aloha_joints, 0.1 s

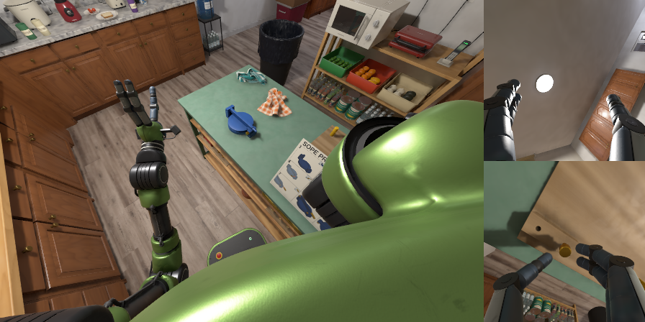R joints 80 51 39 -28 -65 -129, 166 -917 98, 3 5 -100, 57 82 6, 35, tips 0 -27 145, 12 25 146, -12 25 146. L joints -20 0 135 1 -35 -1, 556 47 535, 61 -23 76, 72 -26 -65, 126, tips 0 75 145, 12 -74 147, -12 -74 147. Torso joints 689. Base. Camera 92 -32 818, 45 -21 -87, -43 -90 0
[-0.341, -0.004, 2.358, 0.018, -0.612, -0.017, 1.00, 0.000, 0.075, 0.145, 0.012, -0.074, 0.147, -0.012, -0.074, 0.147, 1.392, 0.892, 0.678, -0.485, -1.135, -2.244, 0.28, 0.000, -0.027, 0.145, 0.012, 0.025, 0.146, -0.012, 0.025, 0.146, 0.689, 0.000, 0.000, 0.000]

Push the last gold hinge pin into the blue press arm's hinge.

[-0.340, -0.004, 2.358, 0.018, -0.611, -0.017, 1.00, 0.000, 0.075, 0.145, 0.012, -0.074, 0.147, -0.012, -0.074, 0.147, 1.392, 0.903, 0.606, -0.500, -1.078, -2.211, 0.28, 0.000, -0.027, 0.145, 0.012, 0.026, 0.146, -0.012, 0.025, 0.146, 0.689, 0.000, 0.000, 0.000]
